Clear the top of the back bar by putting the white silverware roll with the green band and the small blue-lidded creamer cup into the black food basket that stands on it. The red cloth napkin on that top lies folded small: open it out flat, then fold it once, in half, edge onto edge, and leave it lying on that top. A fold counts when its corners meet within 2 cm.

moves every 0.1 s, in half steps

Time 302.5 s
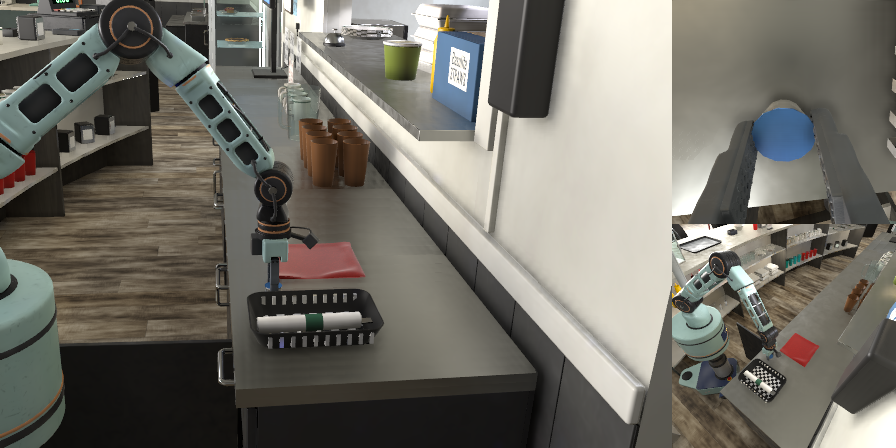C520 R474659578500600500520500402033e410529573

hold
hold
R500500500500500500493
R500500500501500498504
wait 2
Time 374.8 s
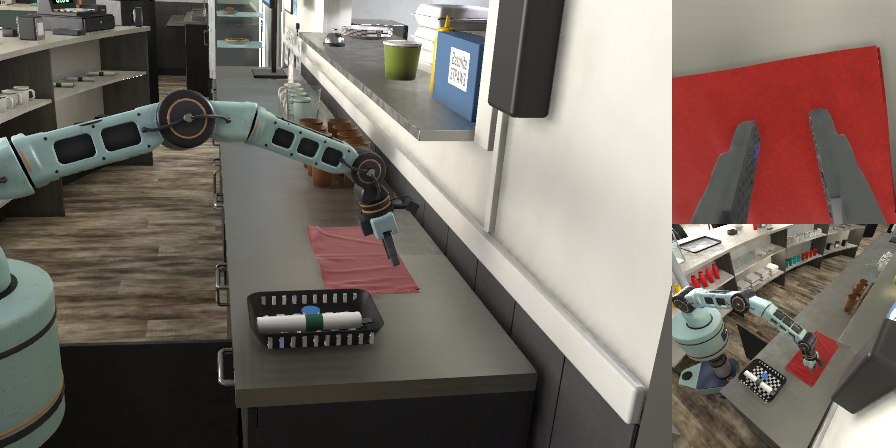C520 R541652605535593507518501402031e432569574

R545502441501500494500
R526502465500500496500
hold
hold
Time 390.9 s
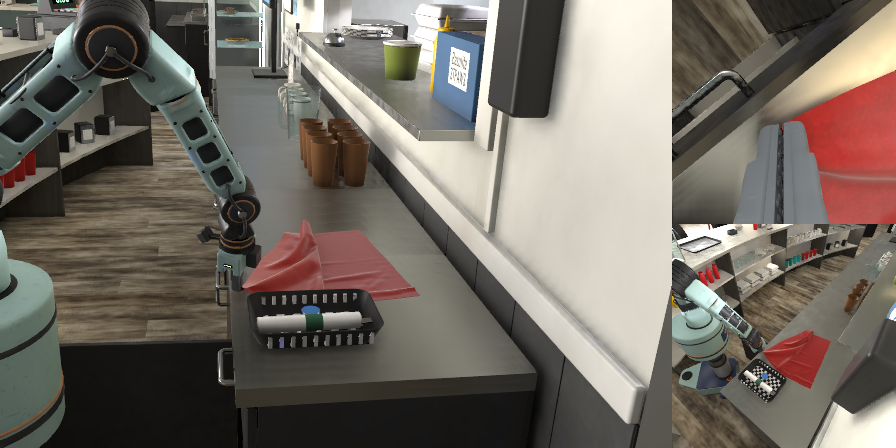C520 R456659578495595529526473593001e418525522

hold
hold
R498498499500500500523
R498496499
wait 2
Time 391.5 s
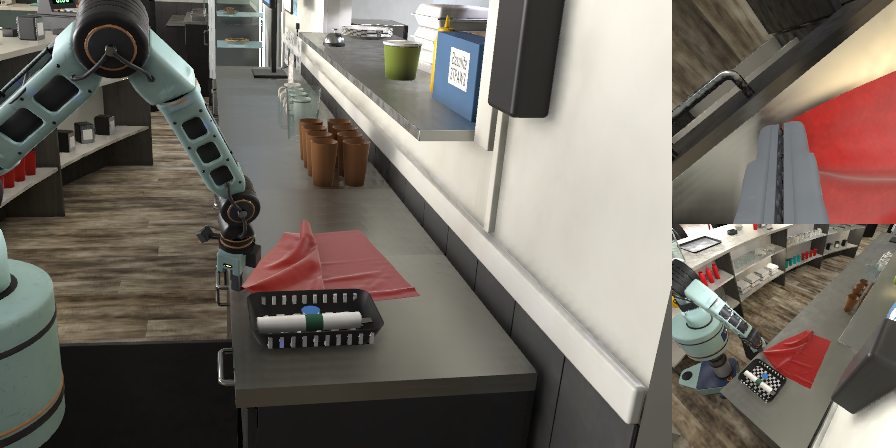C520 R456659578495595529526473593005e418525522

hold
hold
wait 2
R497476497500500500509e483482504
R498452495499504502519
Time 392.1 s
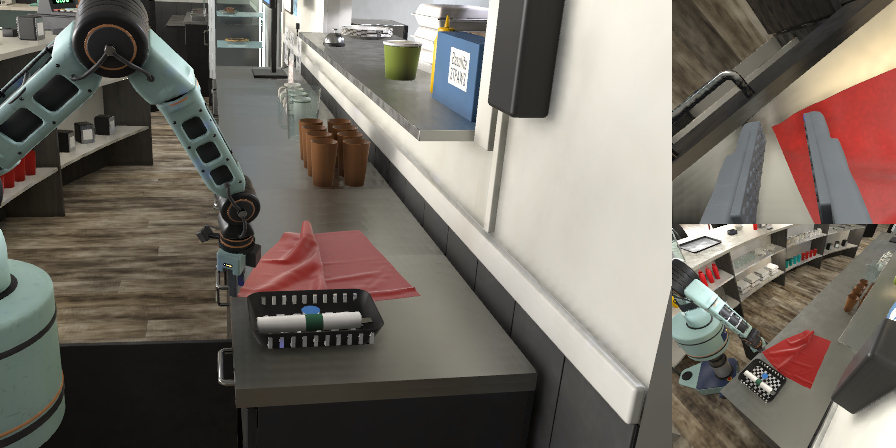C520 R456658578495595529526473593024e418524522

R510430502495518502500
R524424515489538504522
R545428533484558506500
R557436544481574509506
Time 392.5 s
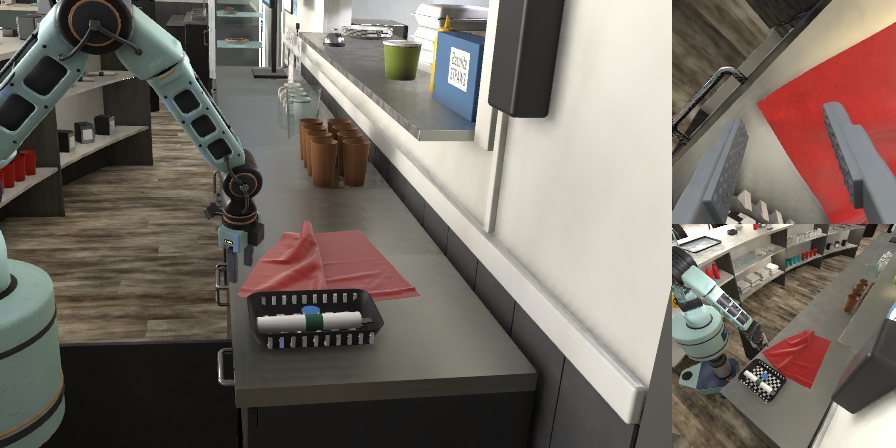C520 R459646580498597525543478588049e410516528

R564442549478582510500
R566446553476586509505
R566448555476586509500
R566450555476588509505
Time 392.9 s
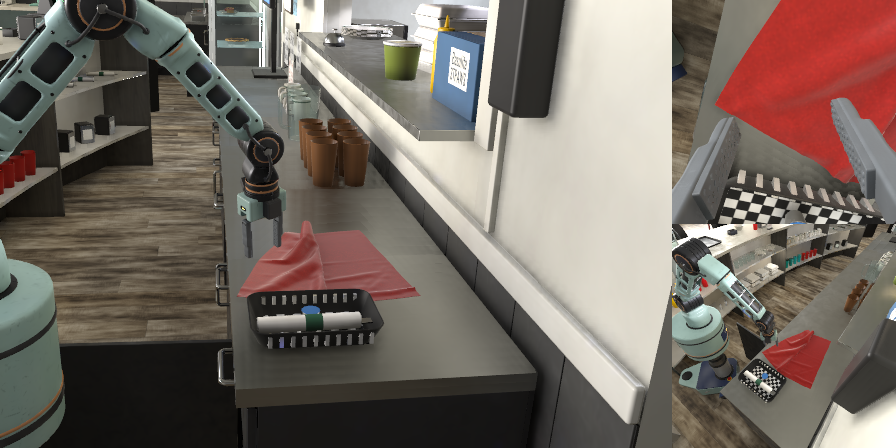C520 R470637588501599513580491560060e407515546

R567460555482588507500
R570470559489588506504
R575484568502586501500
R582496573515586496504
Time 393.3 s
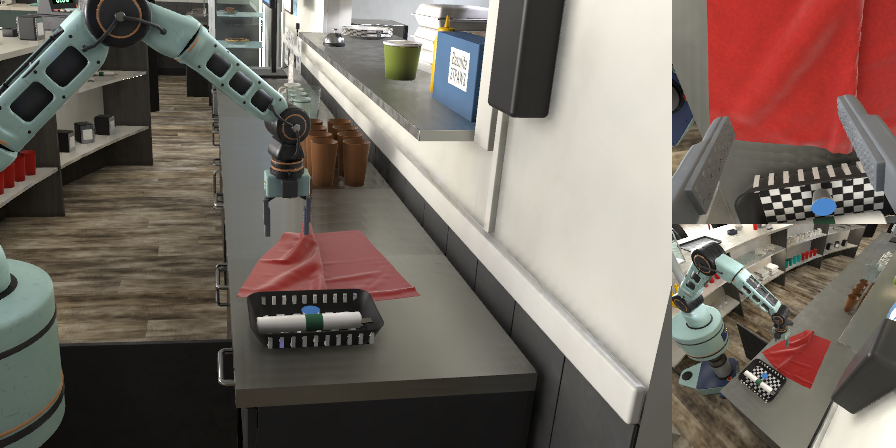C520 R481632598501600504599498514069e409521560

R587508575524584491500
R591516577528586486504
R591520577528586486500
R592524575528586486503
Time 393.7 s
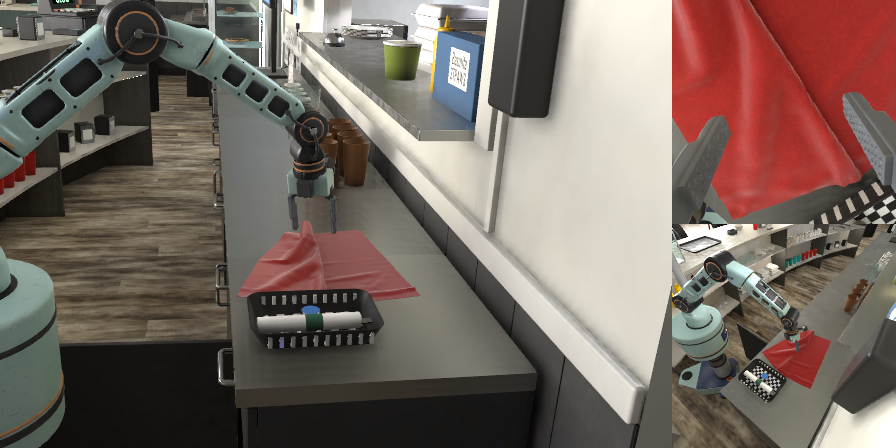C520 R496634611512598514593494465077e414529567

R593530573529580484500
R594540569531576485500
R594558569532564481500
R591574566530552480500
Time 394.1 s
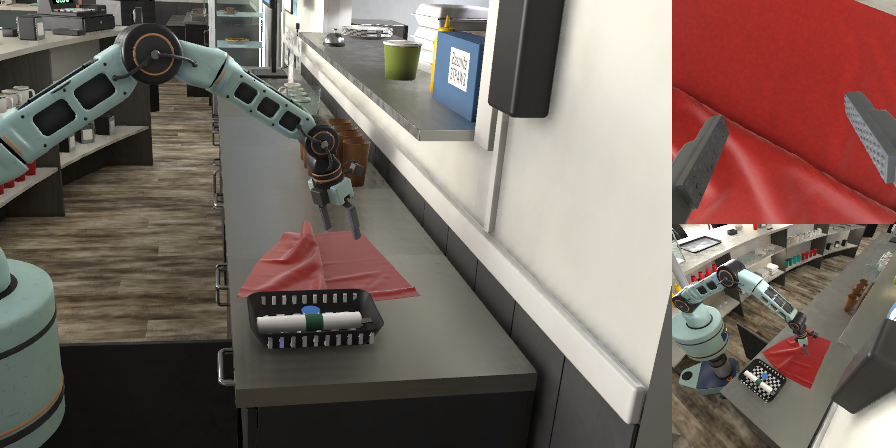C520 R511640624527594522569497428080e418540576

R570584550522534484500
R545584533516518489500
R522572514
R509556504
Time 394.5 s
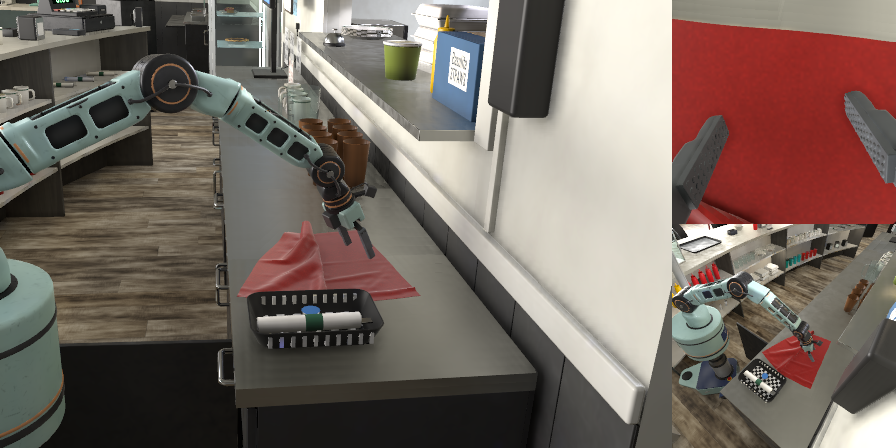C520 R520653631537589526557500418080e423553580

R503534499
hold
hold
hold
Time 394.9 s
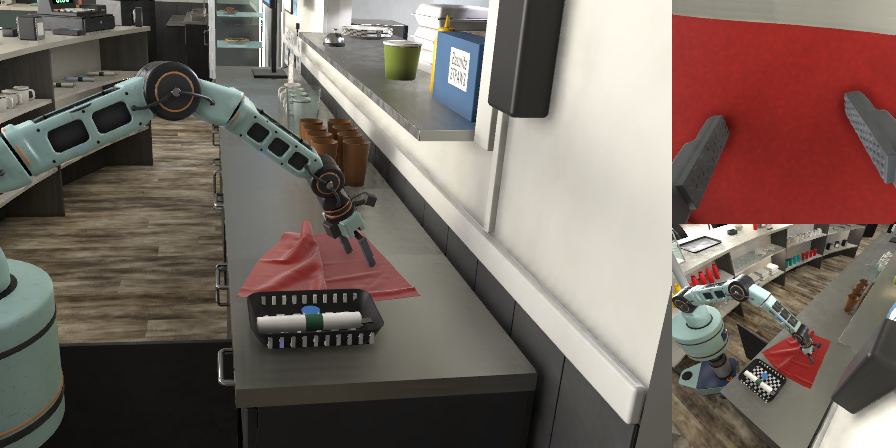C520 R521657631538588527557500418080e424555580

R499506497
R502506501500502500500
R511506509499508502500
R524506521499512502500
R534506532499516502500
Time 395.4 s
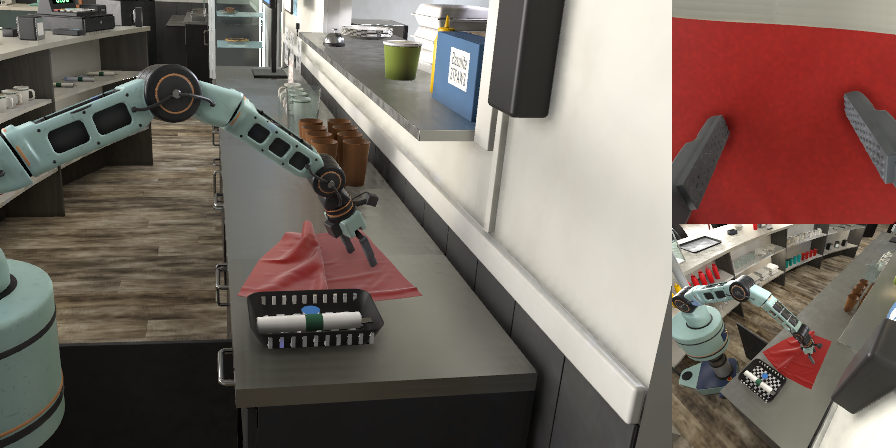C520 R522657632539589525554500416080e424558582

R541506537500518500500
R540506539500518500500
R535506535500516500500
R522506525
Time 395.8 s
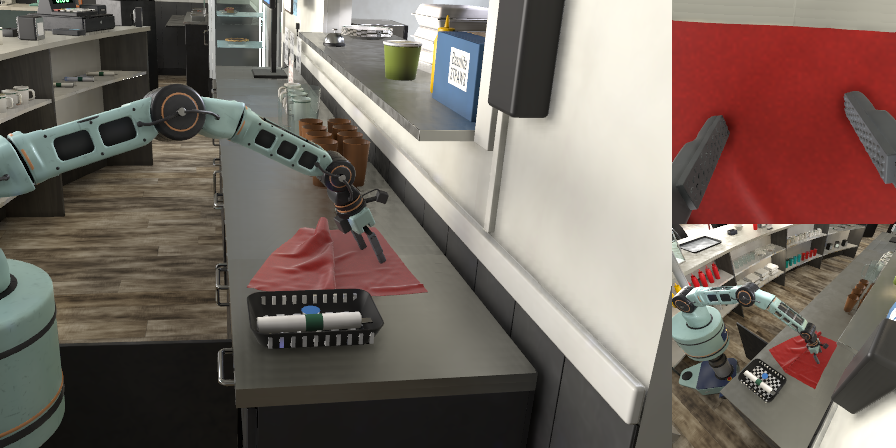C520 R529657638541589521546500411080e425569588

R511506514500506500500
hold
hold
hold
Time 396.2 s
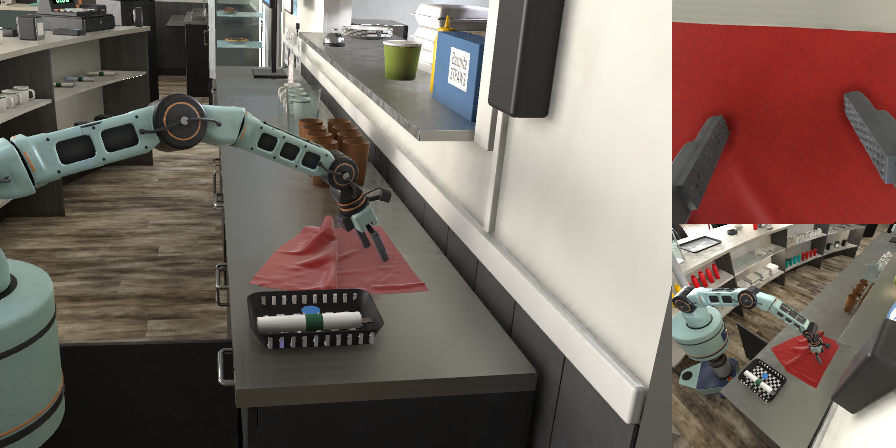C520 R530657640542588520543500410080e425573589

R499506497
hold
R497496497
R491478496
R478452501499498502496
R462422512499492502496
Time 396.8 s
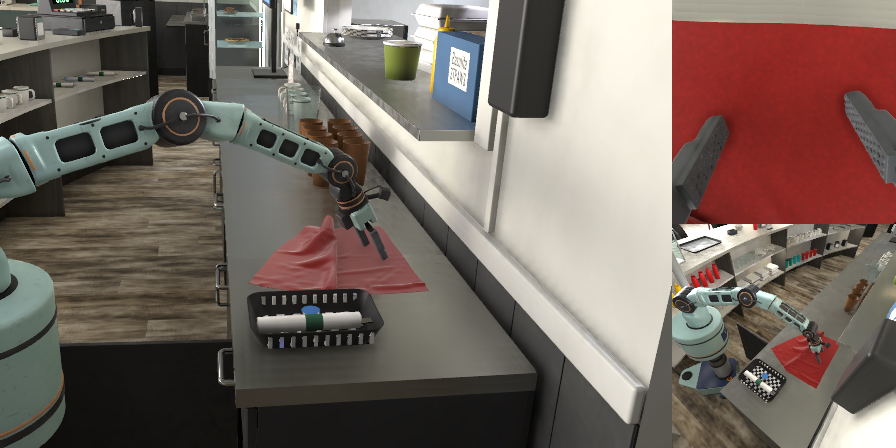C520 R529655640542589520543500410080e424569589

R438416532498478506483
R415430561495462507500
R395450585492448509473
R385466598491440511500
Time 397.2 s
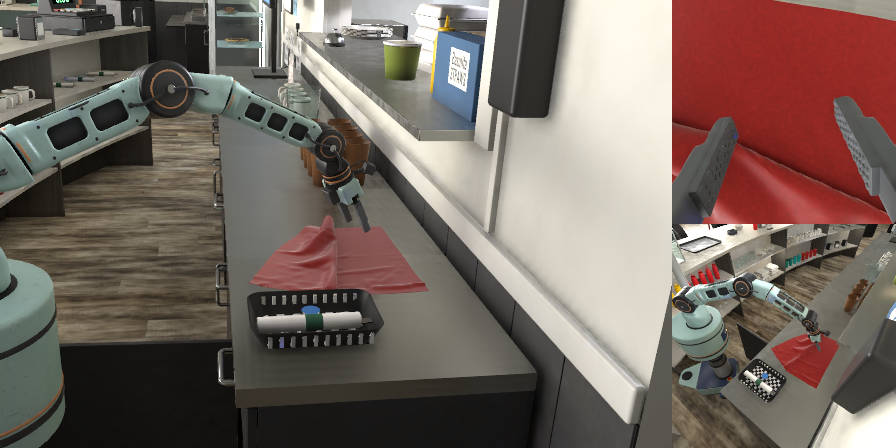C520 R517643648535590525559500419053e418556589

R382482601487442514490
R381500599482448516500e470514544
R385514594479458519495
R395524585477466518500
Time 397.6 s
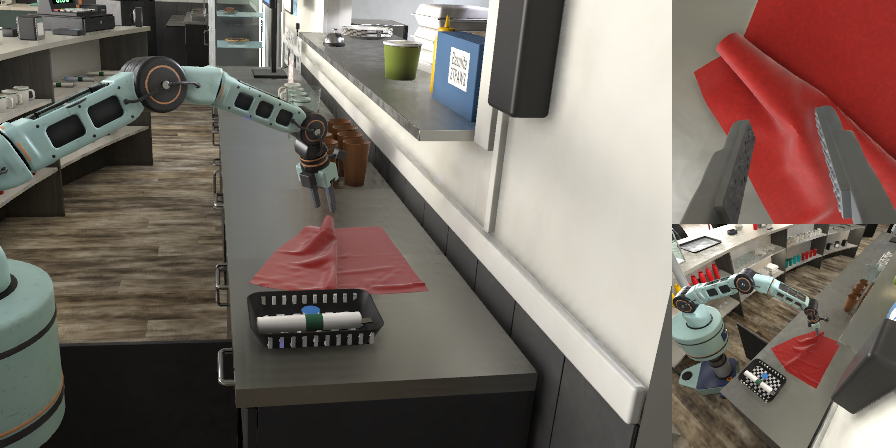C520 R497642664519595525581499441038e413556595

R414526567478474516500
R435522550484480513500
R455516533490486509500
R478508516
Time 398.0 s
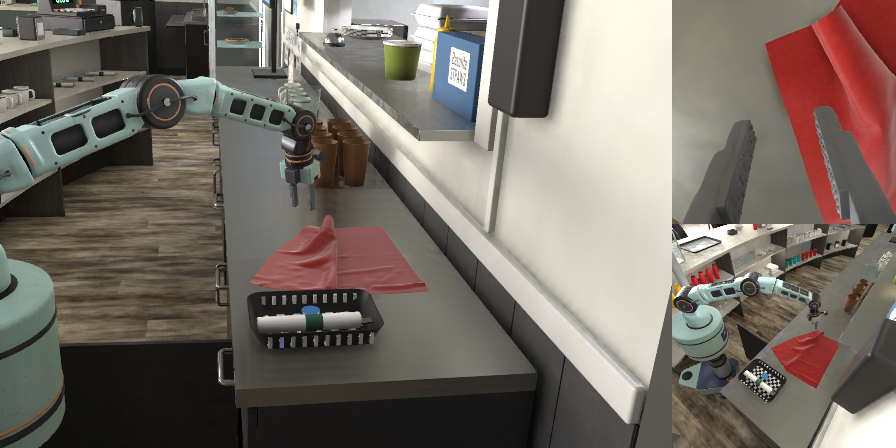C520 R485646674509598516588500452038e411566602

hold
hold
hold
hold
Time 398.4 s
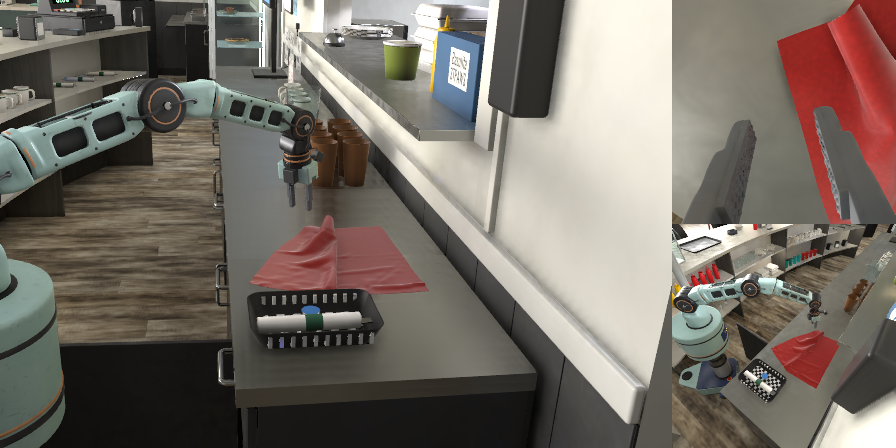C520 R484646675508598516588500453038e411567602

R500500496499512502500
R499502493498524504497
R497504486498540506500
R497506481498554506500
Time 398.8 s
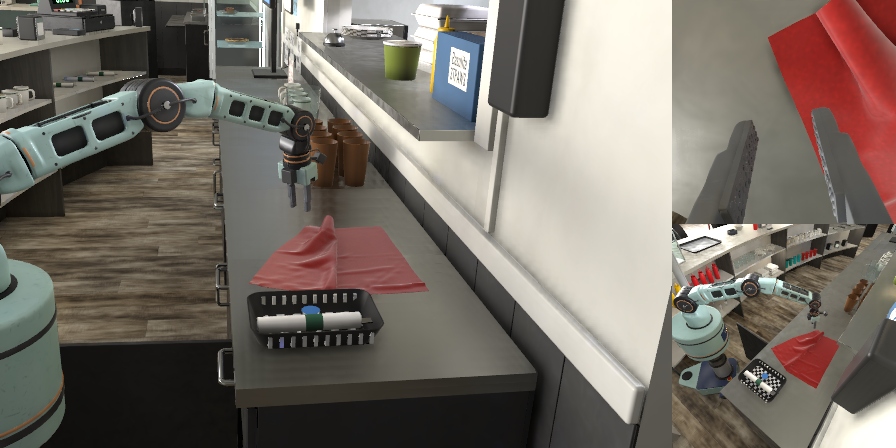C520 R483647673508599514580502441035e411567603

R497506477497566507500
R497506477498574510500
R499510478498578510500
R501514478497580507500
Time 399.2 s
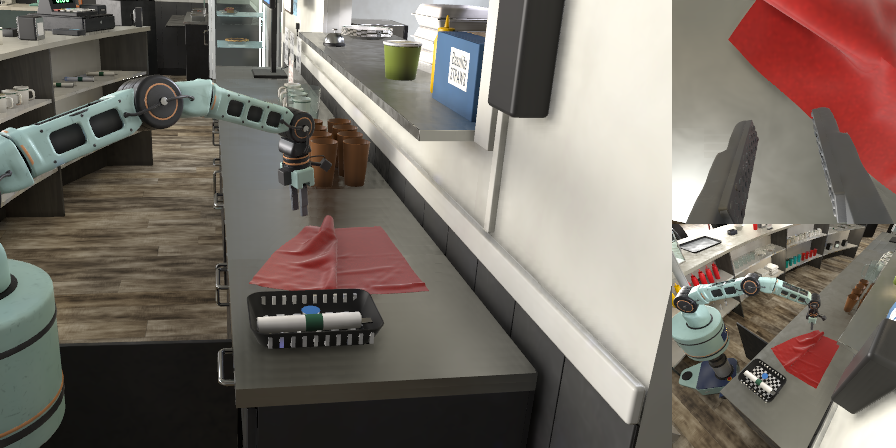C520 R483648670508599509549504413035e409567604

R502518481497580503500
R505522485496580500500
R506522487494576498500
R507520490495568496500
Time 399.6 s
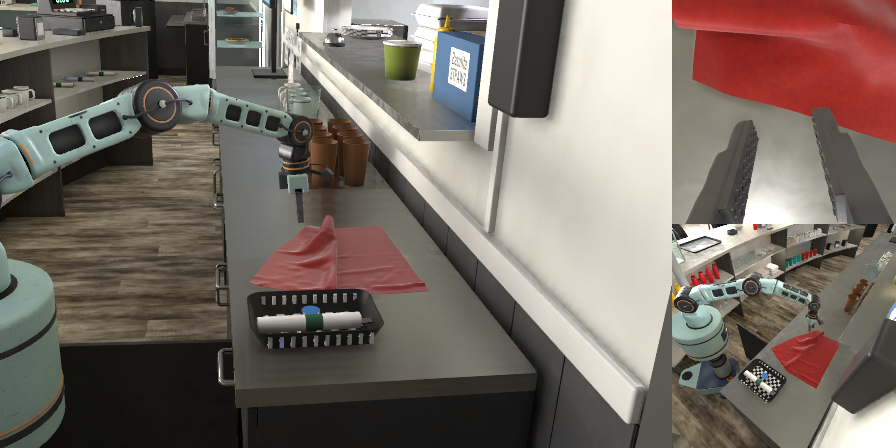C520 R484651667510599503511502401035e408570606

R506518492497554497500
R505512493497540497500
R503508497498524499500
hold
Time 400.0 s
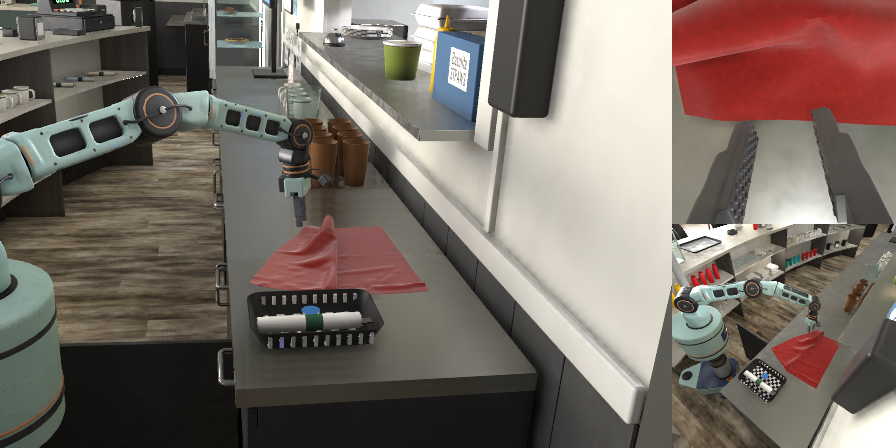C520 R485654666512599498484500401035e408574607

hold
hold
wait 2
R501512498
R502526496501498498500
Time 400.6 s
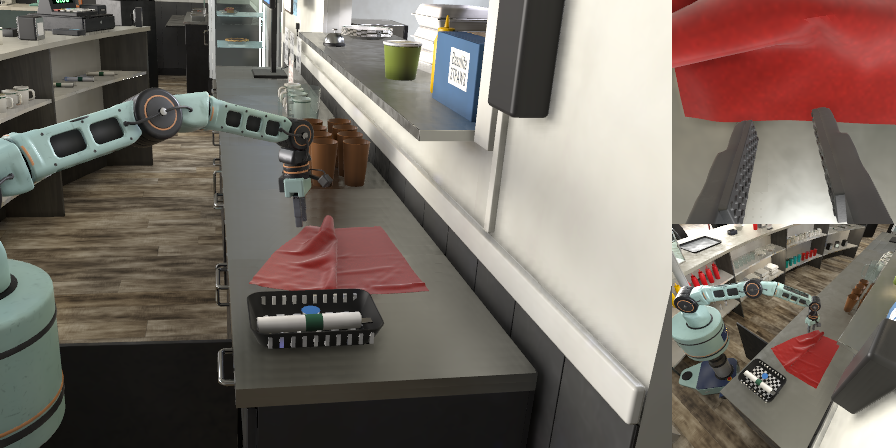C520 R485654666511599498483500401035e408575607

R502536496
R501534498
R498530499
R500524500
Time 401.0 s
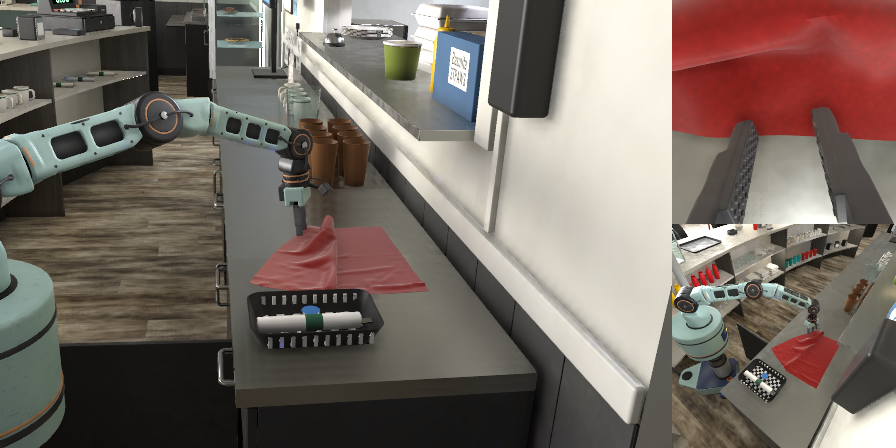C520 R485660666512599498484500401035e408577608

hold
R500506500
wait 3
R500506500500500500490
R500506500500500500490
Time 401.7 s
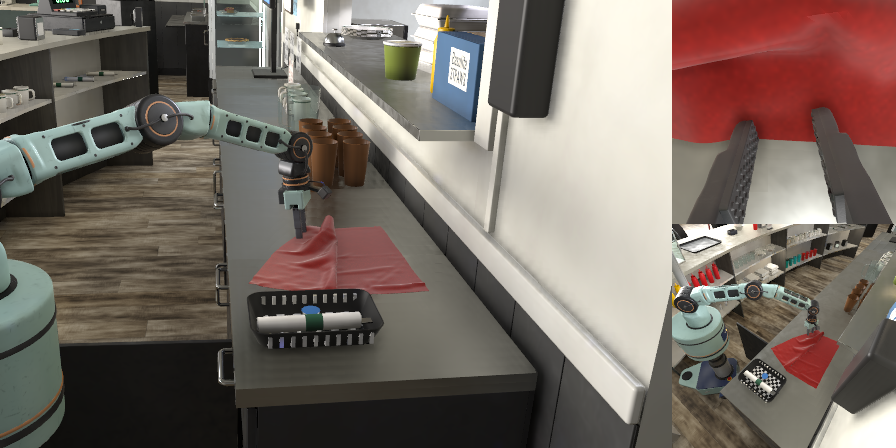C520 R485661666512599498484500401034e408578608

R501506498500500500490
hold
R501500498502500501503
hold
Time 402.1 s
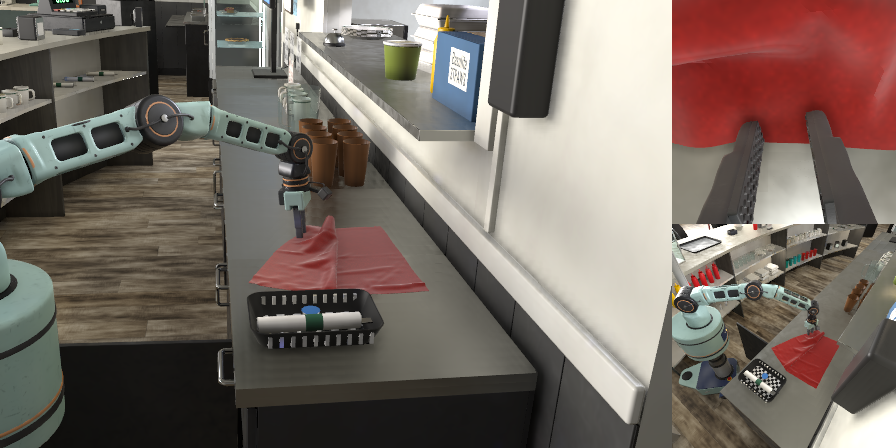C520 R485662666512599498484500401027e408578608

R500502500500500500492
hold
R500506500500500500490
hold
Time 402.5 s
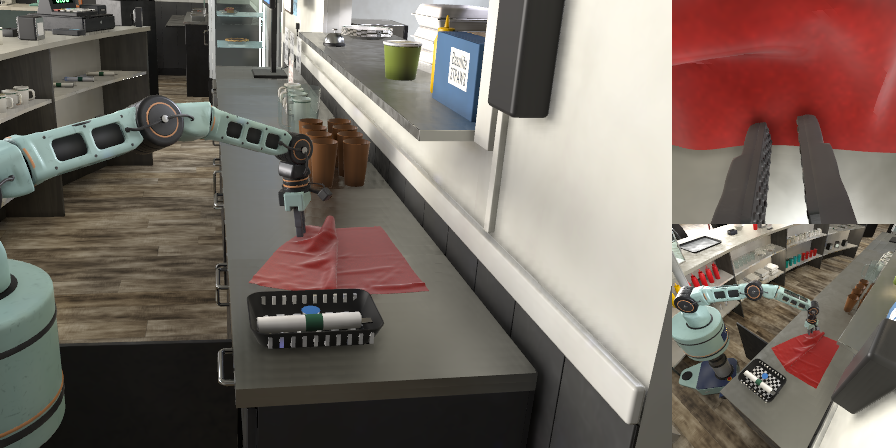C520 R485663666512599498484500401017e408578608

R501506498500500500492
hold
R500506500500500500493
R500504500
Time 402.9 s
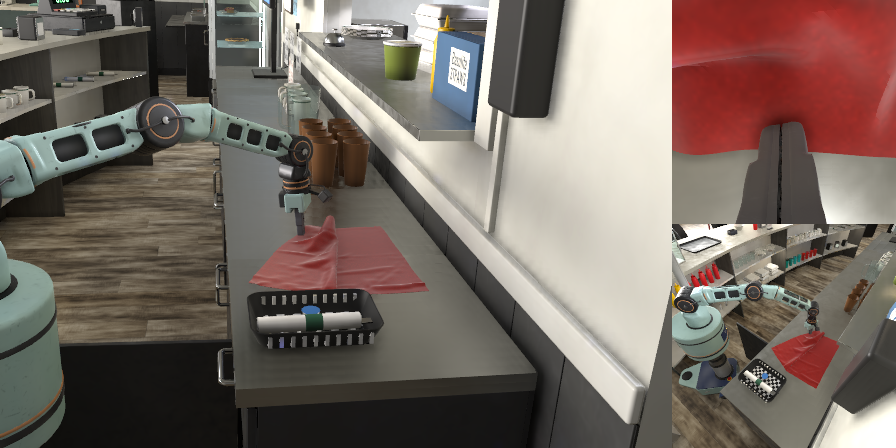C520 R485663666512599498484500401000e409579608

R500506500
R500506500
R501506498
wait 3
R498506499
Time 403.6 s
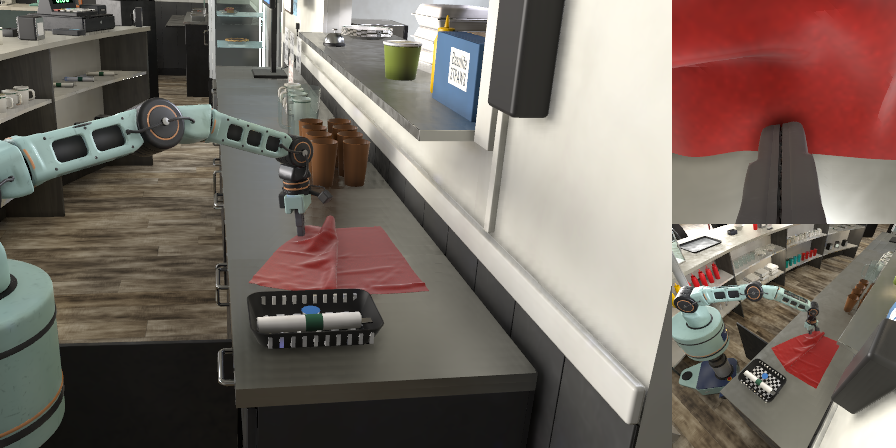C520 R485664666512599498484500401000e409580608

R482506496500494500500
R464506493500488500500
R445506491498482499500
R434506491498480499500
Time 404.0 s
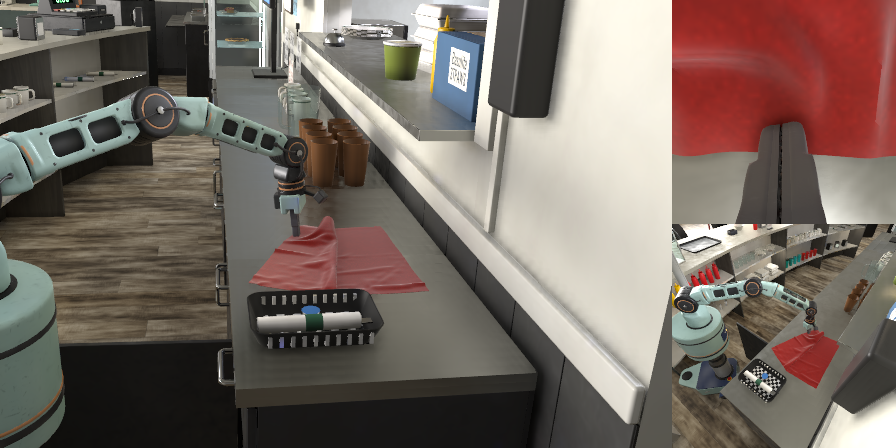C520 R481664665512599499489501401000e405573609

R431506488498480499500
R430506485499478502500
R429506482499476502500e454436506
R430506480499474502500
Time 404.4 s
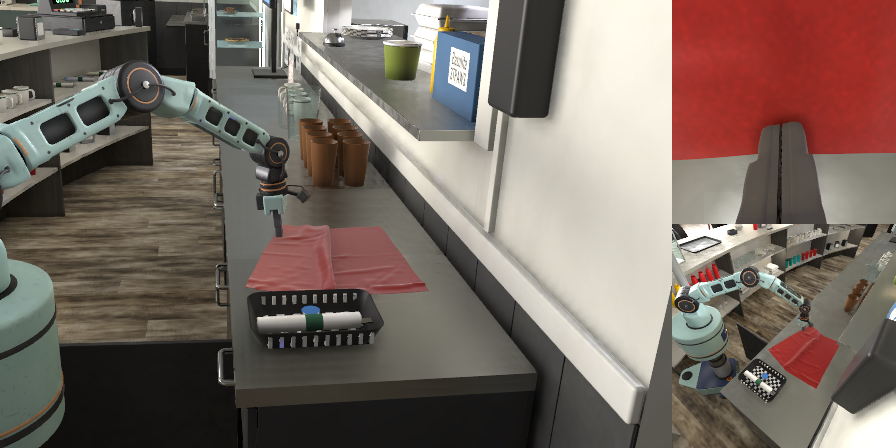C520 R471664663512599500501500400000e398560610

R430506480500474500500
R432506477500474500500
R432506475500474500500
R432506475499476502500
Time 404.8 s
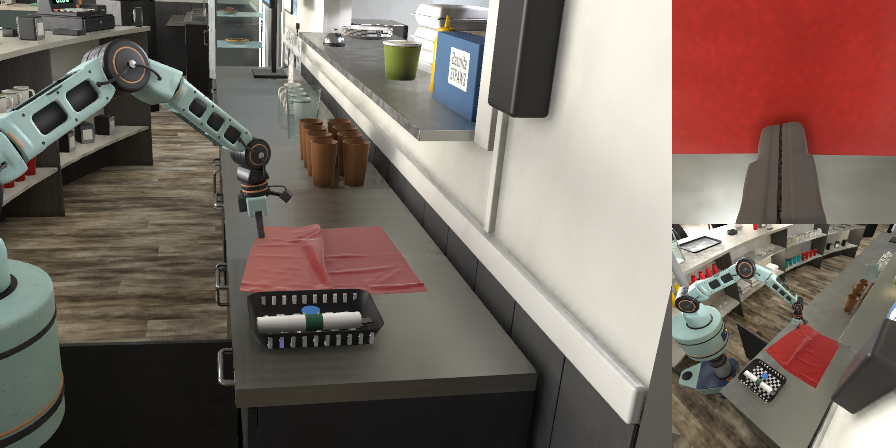C520 R460664659513599503516501401000e391550609

R433506473497476501500
R436506472497476501500
R439506474500478500500
R447506477500480500500
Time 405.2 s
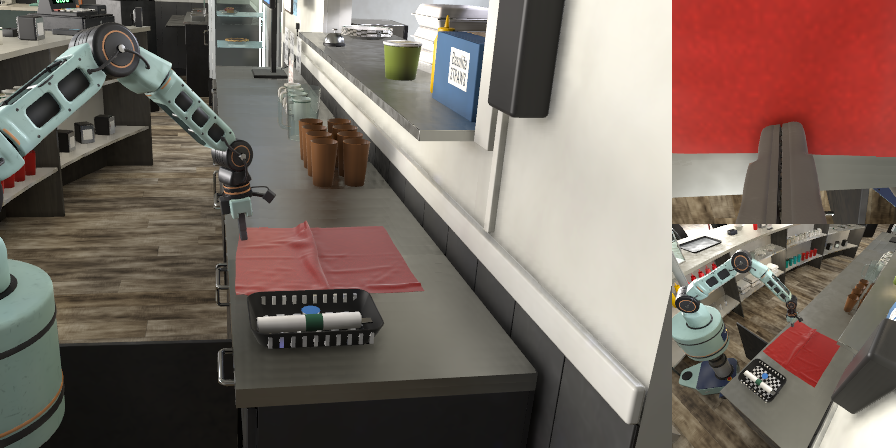C520 R450664655512599504529500404000e387542607

R463506484
R478506490
hold
hold
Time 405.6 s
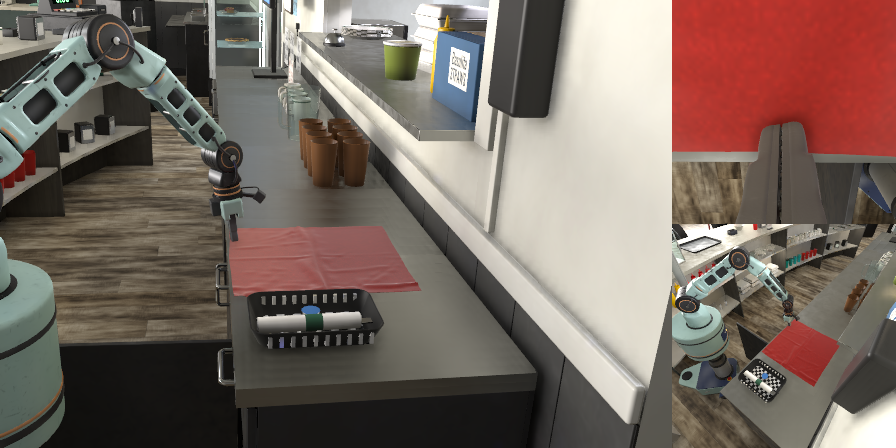C520 R445664653512599505534500406000e386539606

hold
hold
R498486499
R504464502500500500510
R528442516502502496508
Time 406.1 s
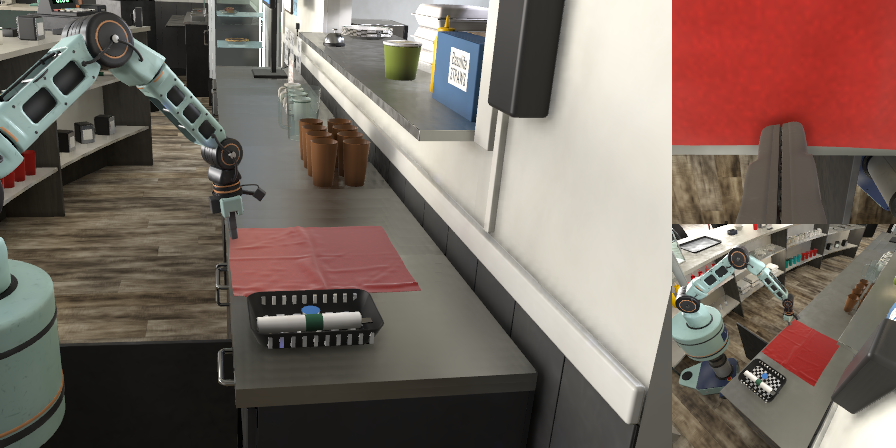C520 R446661653512599504534500406000e385538605

R556434533501506492515
R590448554503510488500
R615468572503514484524
R631480579504516480500
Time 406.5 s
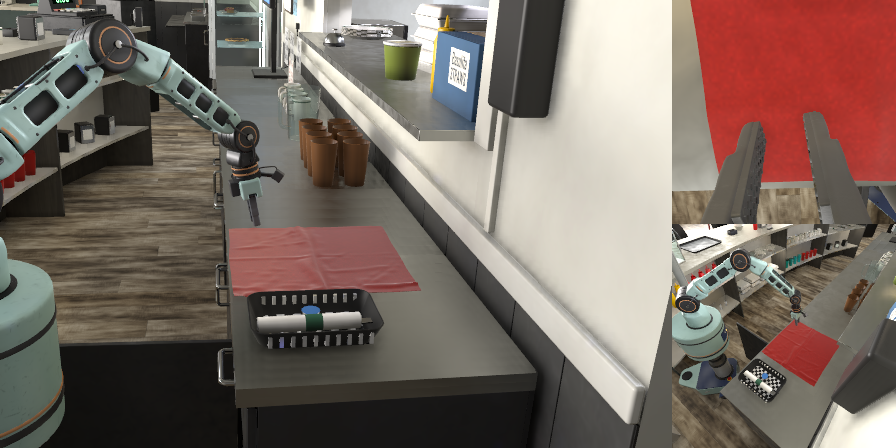C520 R460653662519598505529499404026e387542607

R635486581505516478509
R628486577507514479500
R616488570506512481503
R593492558505510485500
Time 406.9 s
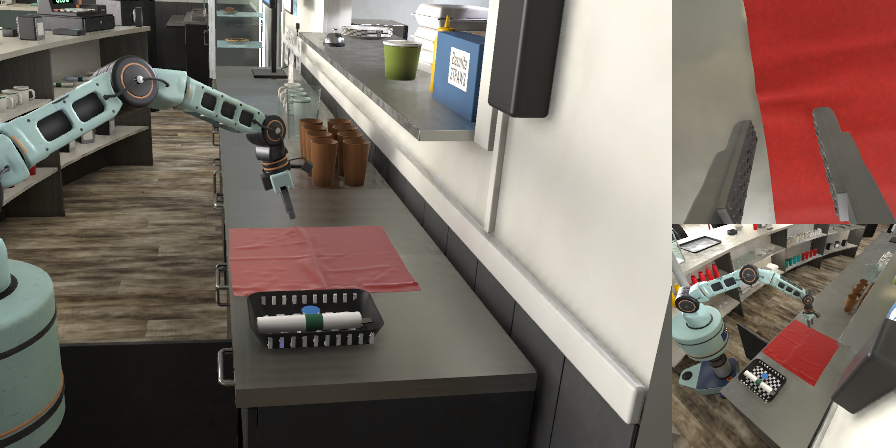C520 R481651675530595506521499402036e395560612

R569494541503508488500
R540496524
hold
hold
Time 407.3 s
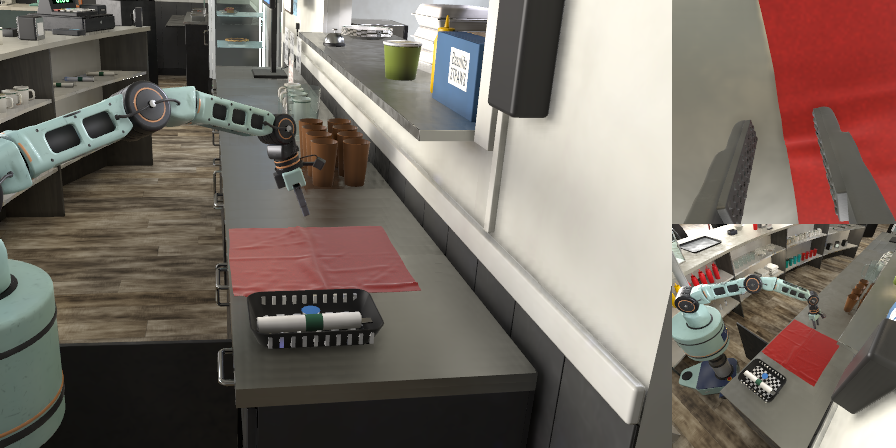C520 R488650680534594506518499402036e401573612

hold
R500500500
hold
R501510498502500501497
R504530495504500502500
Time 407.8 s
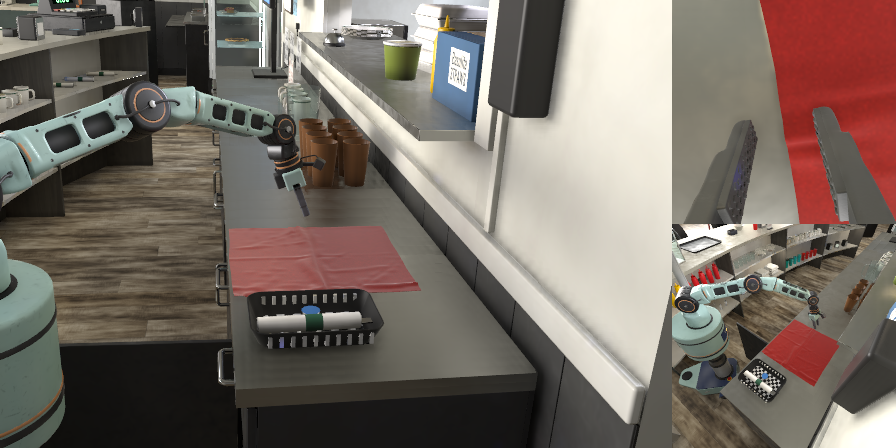C520 R488651680534594506518500402036e401573612

R508546492504500502494
R510552491504498502500
R507546494
R504538495
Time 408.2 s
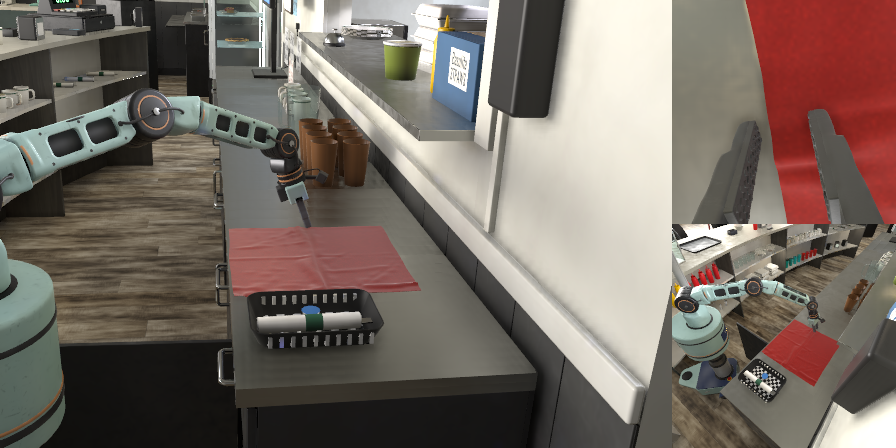C520 R489659678533594508519502402030e403576612

R501526498502500501500
R500514500
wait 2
R500508500
R500508500500500500495
hold
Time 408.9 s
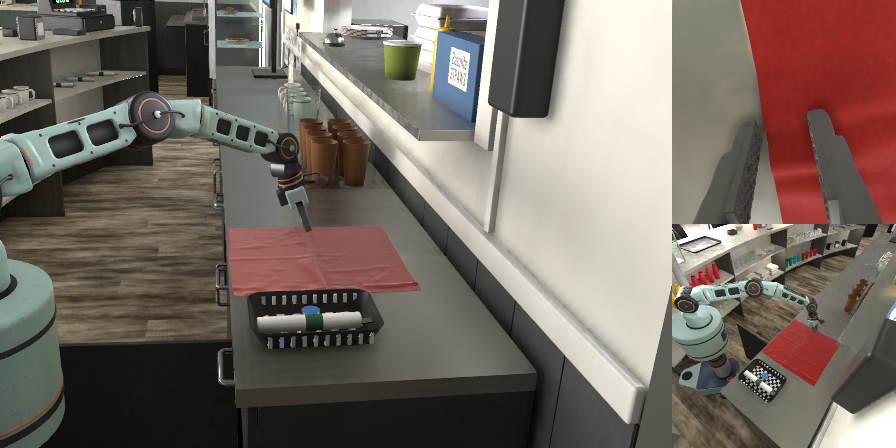C520 R489661678533594508519502402029e403578612

hold
hold
R500506500502500501493
R501508498
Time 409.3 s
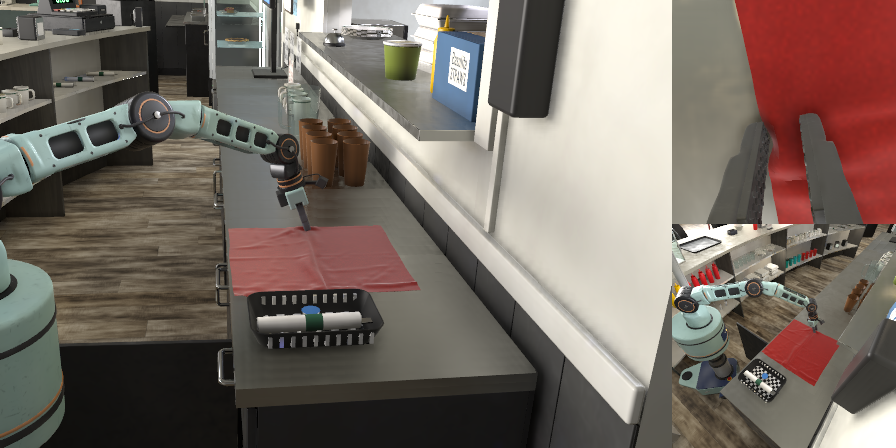C520 R489662678533594508519502402016e403578612

R502504494500500500495
R501506492
R502506490500500500497
R502508490
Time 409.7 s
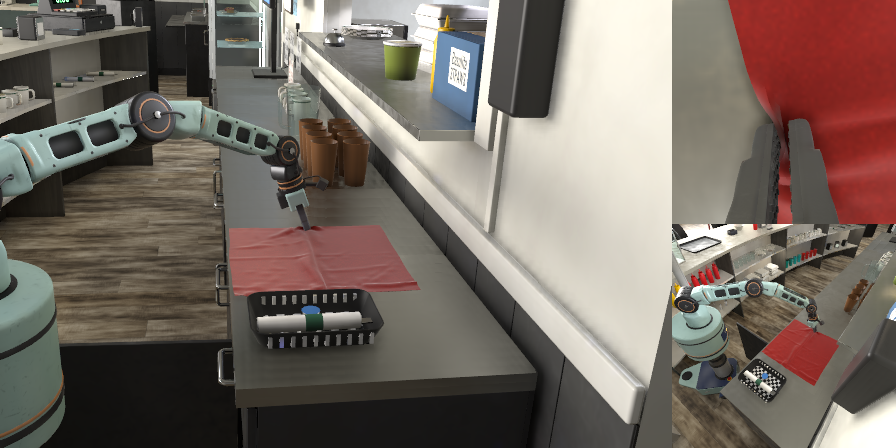C520 R490663677533594508519502402005e403577612

R504506491500500500495
R504508491
R504508491
R505510489
